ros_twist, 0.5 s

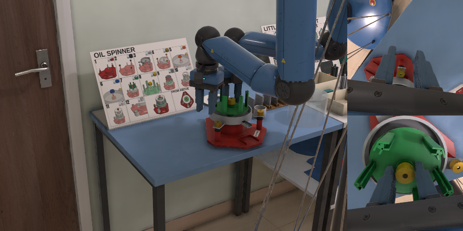R 384 -47 131, 1 -1 -100, -55 -84 1, 34. L 337 172 183, 0 0 -100, 99 17 0, 32. Base. Camera -423 1219 749, 59 -69 -42, -76 -65 -1

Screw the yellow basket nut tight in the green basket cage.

right_twist: {linear: {x: 0.000, y: 0.000, z: -0.001}, angular: {x: 0.00, y: -0.01, z: 0.10}}
right_gripper: {position: 0.000}
left_twist: {linear: {x: 0.000, y: 0.000, z: 0.000}, angular: {x: 0.00, y: 0.00, z: 0.00}}
left_gripper: {position: 0.032}
cmd_vel: {linear: {x: 0.000, y: 0.000}, angular: {z: 0.000}}
